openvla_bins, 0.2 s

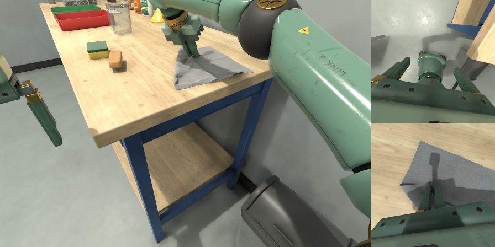R 25 -236 602, 37 41 83, 84 23 -49, 9. L -245 42 242, 7 82 57, 83 -37 43, 110. Camera 1134, 0 -76 -65

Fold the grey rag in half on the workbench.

126 126 127 131 125 132 14 128 128 128 128 128 128 255
